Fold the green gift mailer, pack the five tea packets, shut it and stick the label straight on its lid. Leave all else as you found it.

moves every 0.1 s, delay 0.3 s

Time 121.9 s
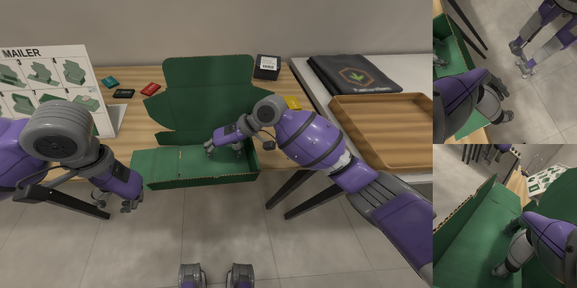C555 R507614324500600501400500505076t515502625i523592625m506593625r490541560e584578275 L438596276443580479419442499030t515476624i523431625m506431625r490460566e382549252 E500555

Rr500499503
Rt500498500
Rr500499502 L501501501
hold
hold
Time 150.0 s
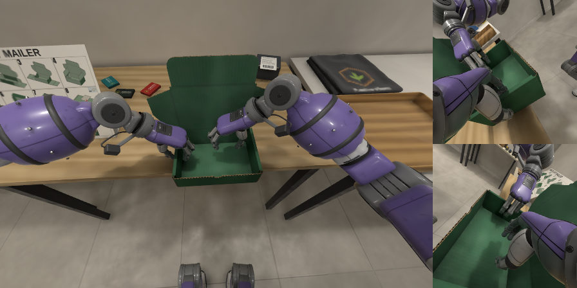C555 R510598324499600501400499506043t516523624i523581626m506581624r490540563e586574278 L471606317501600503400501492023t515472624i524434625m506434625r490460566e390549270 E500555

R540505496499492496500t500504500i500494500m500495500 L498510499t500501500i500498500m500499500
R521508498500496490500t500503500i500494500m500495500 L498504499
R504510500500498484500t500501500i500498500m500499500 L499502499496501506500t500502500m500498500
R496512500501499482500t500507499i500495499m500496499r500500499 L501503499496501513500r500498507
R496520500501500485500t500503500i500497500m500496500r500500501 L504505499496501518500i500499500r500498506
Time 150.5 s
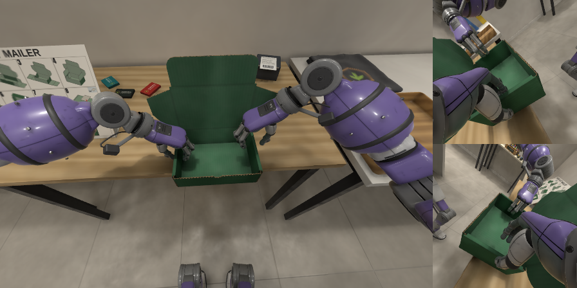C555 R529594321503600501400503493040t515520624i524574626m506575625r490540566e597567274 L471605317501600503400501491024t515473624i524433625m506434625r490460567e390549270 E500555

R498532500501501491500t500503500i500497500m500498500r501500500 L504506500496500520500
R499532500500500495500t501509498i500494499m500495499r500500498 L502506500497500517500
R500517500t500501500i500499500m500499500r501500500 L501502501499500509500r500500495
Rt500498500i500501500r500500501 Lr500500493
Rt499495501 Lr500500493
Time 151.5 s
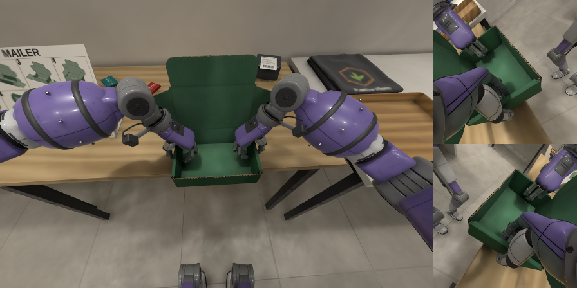C555 R529607321528596502404528492026t515526624i524567625m506567625r490540566e592569277 L471606316472596498404472493024t515472624i524434625m506434625r490459567e398548280 E500555

Rt500503500i500495500m500496500 Lt500496500i500505500m500504500
Rt500503500i500495500m500496500 Lt500496500i500505500m500504500
Rt500503500i500495500m500496500 Lt500496500i500505500m500504500
Rt500503500i500495500m500496500 Lt500501500i500505500m500504500
Rt500504500i500499500m500495500 Li499500500m500505500
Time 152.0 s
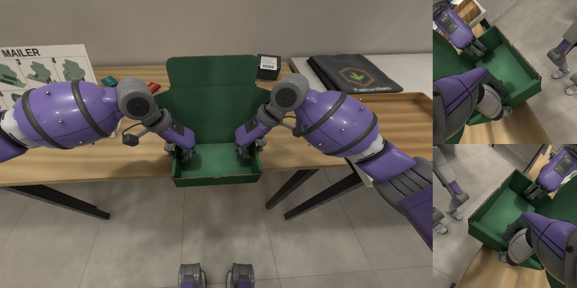C555 R529607321528596502404528492014t515531624i524560625m506561625r490540566e592569277 L471606316472596498404472493011t515467624i524441625m506440625r490460566e398548280 E500555

Rt500499500m500495500 Lt501494498i499503498m500501499
Rm500498500 Lt501484495i498506497m500504497r500500498
Rt500507498i499494498m500497498r500500499 Lt502477492i498510496m500507496r500500497
Rt501517495i498491497m499495497r500500497 Lt502478492i498511496m500509496
Rt502523492i498488496m499492495 Lr500500497
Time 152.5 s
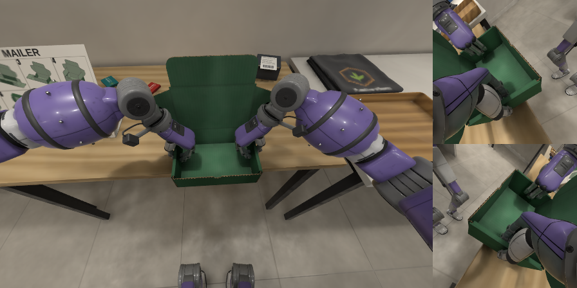C555 R529607321527596502404528492009t515532624i524557626m506556626r490540566e592569277 L471606316473596498404472493008t515466624i524443625m506443625r490460566e398548280 E500555

Rr500500497 Lr500500497
Rm500492496r500500497
Rr500500497 L499500499r500500497
Rr500500497
Rr500500497 L500501499
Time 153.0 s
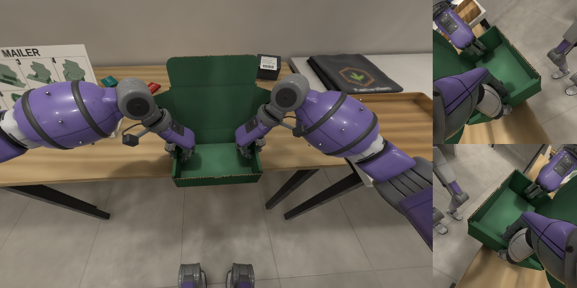C555 R529607321527596502404527492005t515534624i524555625m506555624r490540562e592569277 L471606316473596498404473493005t515464624i524444625m507443625r490459561e398548280 E500555

Lt502480492r500499497
Rr500501497
L500500500
R501497499500502500500 L500497503500502501500r500499499
R502493499501504500500i497489495r500501499 L501493506500504501500
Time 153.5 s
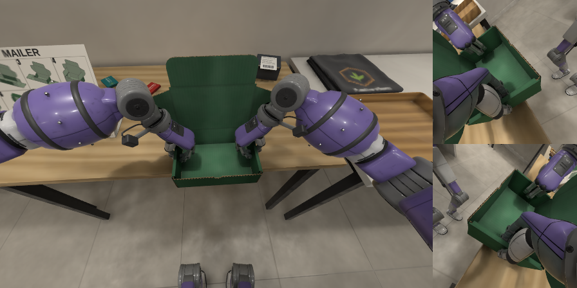C555 R529607321527596502404527492005t516534624i524555626m507555624r490540559e592569277 L471606316473596498404473493005t515464624i524444625m507443625r490459558e398548280 E500555

R503490499501504500500 L502491508500504500500
R503491499500504499500 L503491507500504500500
L502494504
R500498500
R500499500500500500500
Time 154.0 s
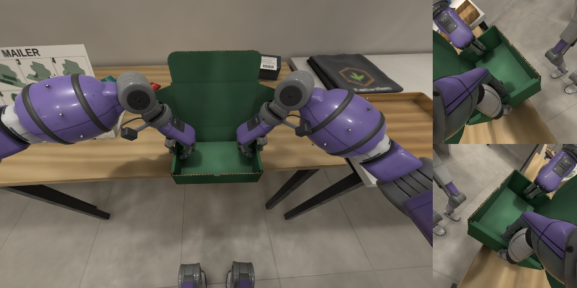C555 R530603320527596501404527498005t516535624i524555625m507555625r490542556e594568277 L472603319473596500404473498005t515464624i524444625m507443625r490458556e400547282 E500555

hold
L500500500
B506498501
B518496502
B531493504
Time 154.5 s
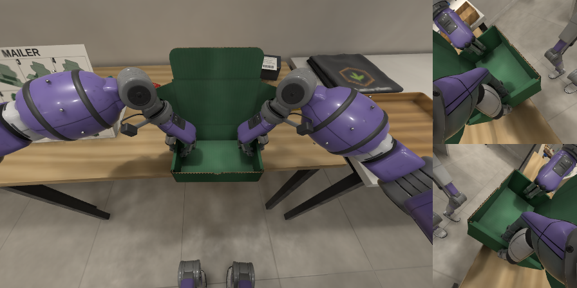C555 R530603320527596500404527499005t516535624i524555625m507555625r490542556e594568277 L472602319472596500404472499005t515464624i524444625m507443625r490458556e400547282 E500555

B543491506
R500501502 Lm498509495r500499500 B552489507
B560487508
B563486508
B564486509
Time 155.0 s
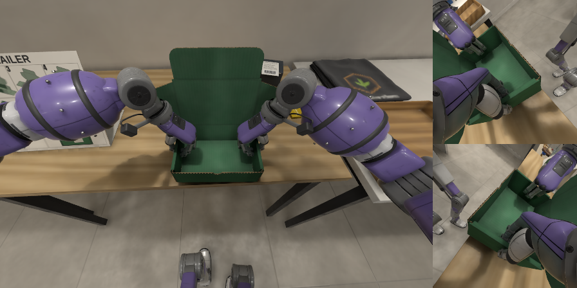C555 R530603320527596501404527499005t516535624i524555625m507555625r490542556e594568277 L472602319473596500404473498005t515464624i524444625m507443625r490457556e400547283 E500555

B563487508
B559488508
B554489507
B545490506
B533493504
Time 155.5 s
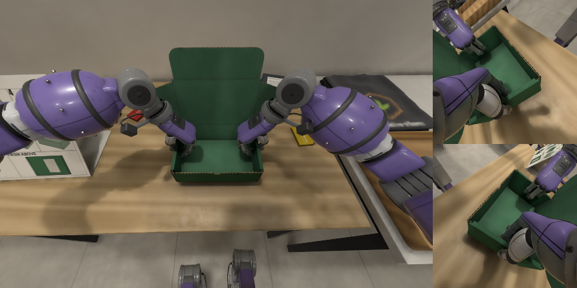C555 R530603320527596500404527499005t516535624i524555625m507555625r490542556e593568273 L472602319472596500404472499005t515464624i524444625m505444624r490457556e399547279 E500555

B520496503
hold
hold
hold
hold
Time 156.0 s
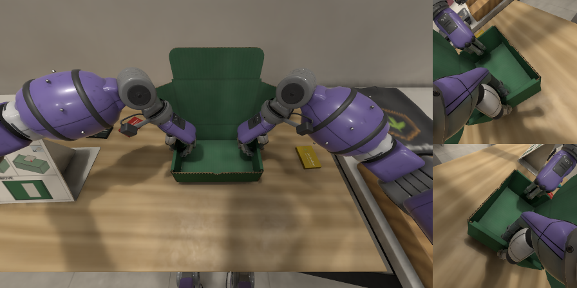C555 R530603320527596500404527499005t516534624i524555625m507555624r490542556e594567276 L472602319472596499404472499005t515464624i524444625m505444624r490457556e400547281 E500555

hold
L500500501
hold
hold
hold
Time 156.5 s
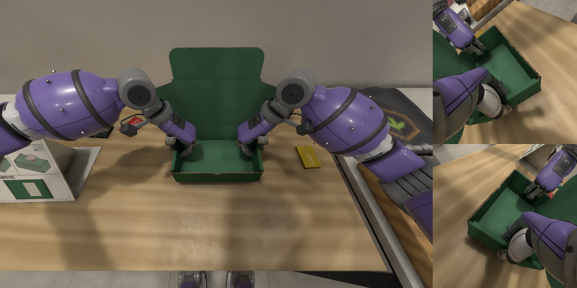C555 R530603320527596500404527499005t516534624i524555625m507555624r490542556e594568277 L472602319472596500404472499005t515464624i524444625m505444624r490457556e400547282 E500555

R500503500 L500504500
R500507500 L500508500
R500509500 L500510500
R500508500t502516495i498491497m499495498r500501500 L500509500t501485495i498508497m500506497
Rt501505498i499497499m500498499 Lt500495498i499503499m500502499
Rt500499500i500501500m500501500r500499500 Lt500501500i500499500m500499500
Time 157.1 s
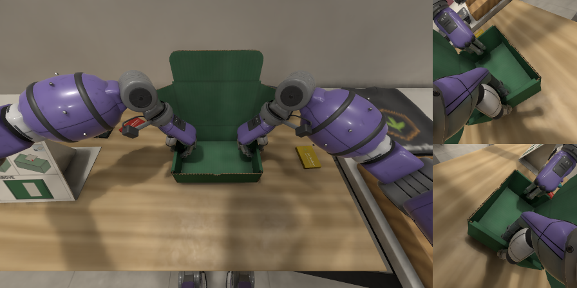C555 R530605320527596500404527499005t516535624i524555625m507555625r490542556e594568276 L472605319472596500404472499005t515464624i524444625m505444624r490457556e400548282 E500555

Rt500499500i500501500m500501500r500499500 L500501500t500501500
Rt500499500i500502500m500502500 Lt500501500i500498500m500498500
Rt500498500i500502500m500502500 Lt500502500i500497500m500497500
Rt500495500i500508500m500508500r500500502 Lt500505500i500492500m500493500r500501501
Rt500489500i500513500m500512500r500499505 Lt500510500i500487500m500489501r500501505
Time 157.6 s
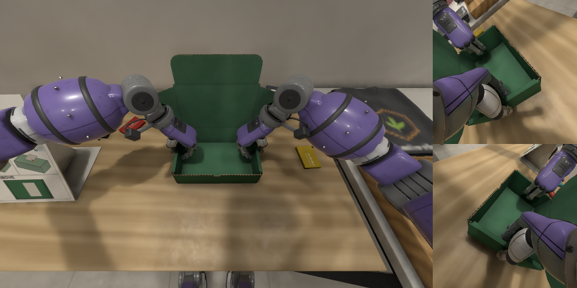C555 R530606320527596500404527499009t515532624i524556626m506556625r490542556e594569276 L472606319472596500404472499009t515466624i524442625m505442625r490457556e400548282 E500555

Rt500492500m500511500r500499505 Li500490500m501491501r500503507
Rt500496500r500499506 Lr500502507
Rr500499505 Lm501498500r500501505
Lr500500503
Rr500500502
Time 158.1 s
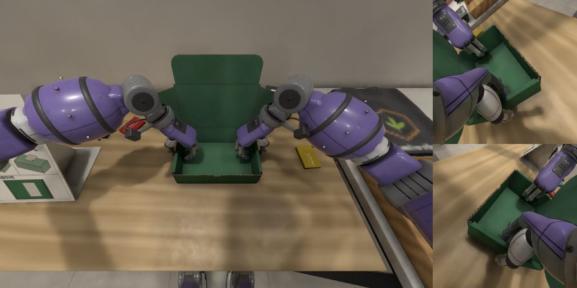C555 R530606320527596501404527499031t515523624i524569626m507569625r490541561e594569276 L472606319472596500404472499030t514476624i524430625m506431625r490459562e400548282 E500555

hold
Rr500500501 Lr500500501
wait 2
R502486500500500503500 L497478501500500495500
R503471499500500506500 L492457501500500491500t501503500i500497500m500497500
R506464499500500507500 L482454502501495490500t501504500i500496500m500495500
R509467500500500507500t500497500i500503500m500503500 L473465502501489491500t500502500i500498500m500497500
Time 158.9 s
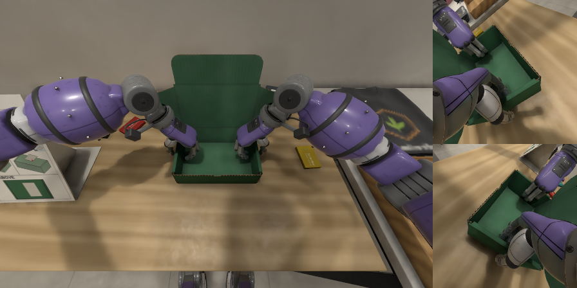C555 R530606320527596501404527499032t515523624i524571626m507570625r490540566e594569276 L472606319472596500404472499032t514477624i524430625m506430625r490460566e400548282 E500555

R519477501499500507500t500492500i500508500m500508500 L466476502501484493500t500506500i500494500m500493500
R529485500499499508500t500497500i500502500m500503500 L462480502501481494500t500502500i500498500m500498500
R534493499499499508500t500494500i500505500m500506500 L461484503501481494500t500508500i500493500m500493500
R535496499500499508500t500498500i500501500m500502500 L460484504501481494500t500502500i500498500m500499500
R535498500500499507500t500492500i500508500m500508500 L461486505501481495500t500507500i500493500m500494500
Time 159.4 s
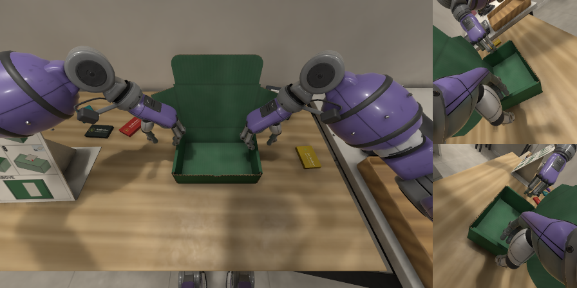C555 R535591320516599501401516499037t515521624i524574626m507573625r490540566e599564274 L462588320487599500402487485040t515481624i524426625m506425625r490460566e389541271 E500555

R535499501500498506500t500498500i500502500m500501500 L463487507501481495500t500501500i500498500m500499500
R535503502499498504500t500494500i500506500m500506500 L471490510501481496500t500507500i500493500m500493500
R533507502499499503500t500491500i500509500m500509500 L481494513501481498500t500510500i500490500m500489500
R533511504500499501500t500486500i500514500m500514500 L490498515501481499500t500512500i500488500m500488500
R532514504500499500500 L495500516500481500500e500497502
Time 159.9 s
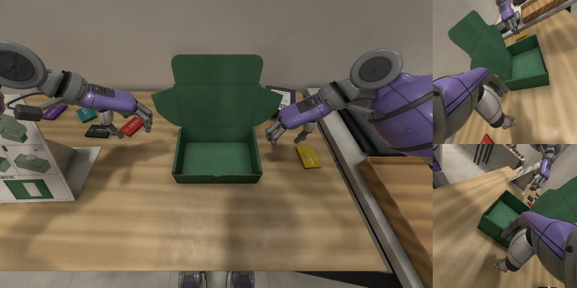C555 R553589320502600501400502496052t515513624i524580626m507580625r490540566e611559262 L441579323499600499414498450054t515488624i524418625m506418625r490460566e378533252 E500555

R531515504500499500500 L497501518500480500500
R531515504500499499500 L498502519501480500500
R531514504500499499500 L498503519501481500500
R529514503 L498503520500481500500
R519510502500499500500 L498503520500481500500
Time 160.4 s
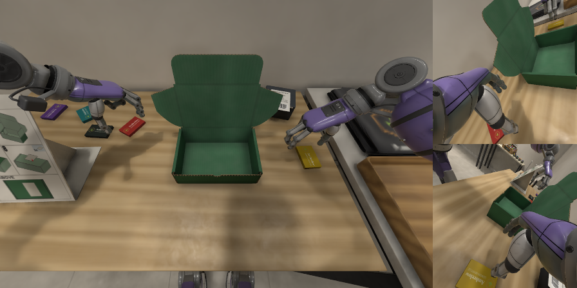C555 R570595322499600500400499494079t515500624i524594626m507594625r490540566e614558258 L437578331500600499437500423079t515500624i524406626m506406625r490460566e379533253 E500555

L497503521500480501500
L496503520500480501500
L496503520500480500500
L497503520501480500500
L498503520501480500500
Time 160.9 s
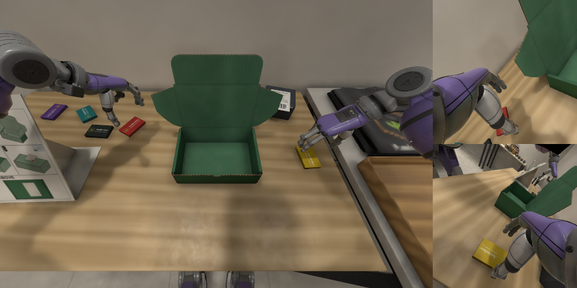C555 R580600323499600500400499492080t515499624i524594626m507594625r490540566e614558257 L435580342500600499467499406079t515500624i524406625m506406625r490460566e382536260 E500555

L498502520500481501500
L498502519500481501500
L497503519500481500500e513502519
L497504518501480500500
L496504516501480501500
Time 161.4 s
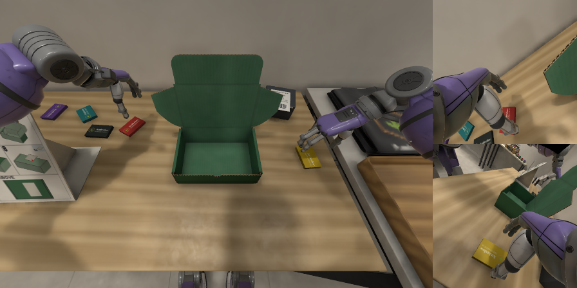C555 R580600323500600500400500492080t515499624i524594626m507594625r490540566e614558257 L434581351501600500499500400079t515500624i524406625m506406625r490460566e386538268 E500555

L495506513500480501500
L493507509500481500500
L491510506500481500500
L488514502500481501500
L487516499500481501500
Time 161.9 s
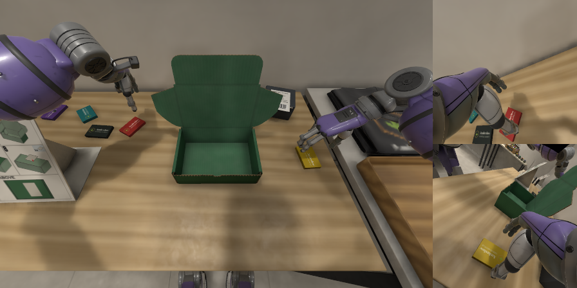C555 R580600323500600500400500492080t515499624i524594626m507594625r490540566e614558257 L432584360500600500534500406079t515500624i524406625m506406625r490460566e393541277 E500555

L486516495500480500500
L485516494500480500500e503504502
L486516494500481500500
L486515495500481500500
L486517494500480500500
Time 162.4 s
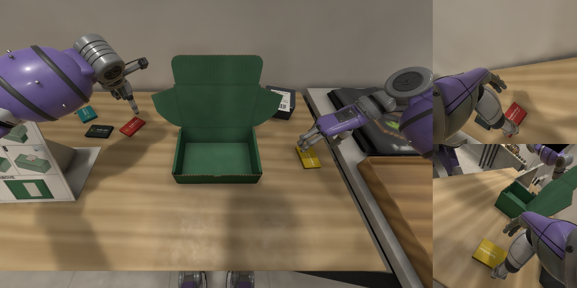C555 R580600323500600500400500492080t515499624i524594626m507594625r490540566e614558257 L426591360500600500564500423079t515500624i524406625m506406625r490460566e397545280 E500555

L486516495500481501500
L491511497500489501500
hold
hold
L500500500500500500500
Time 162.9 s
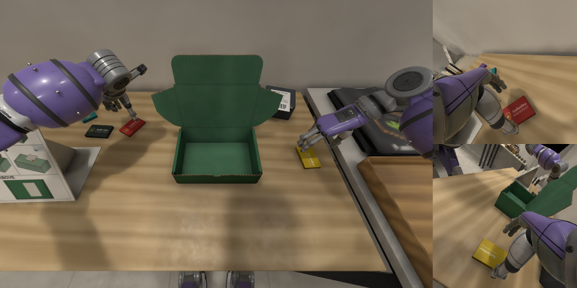C555 R580600323500600500400500492080t515499624i524594626m507594625r490540566e614558257 L418599358500600500587500450079t515500624i524406625m506406625r490460566e399548281 E500555

R500503500 L500503500
R500516500500501500500 L498516500500499500500
R500530500500502500500 L496530500500498500500
R500533500 L497534500
R501528499 L499529500
R501517500 L500517500e502504500
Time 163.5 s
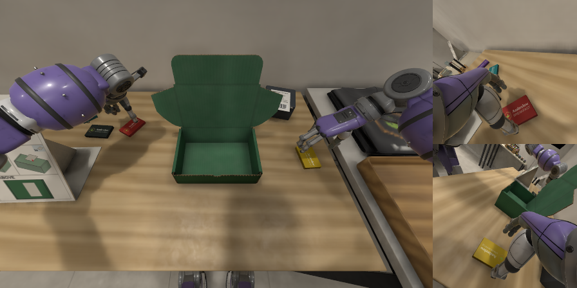C555 R580603323500600500400500493080t515499624i524594626m507594625r490540566e614559257 L417602357500600500589500454079t515500624i524406625m506406625r490460566e400550281 E500555

R500510500 L500510499
hold
hold
Rt500503500i500499500m500497501 L500502500t500497500i500502500m500503500
Rt500509500i500493500m500491501 Lt500491500i500508500m500509500
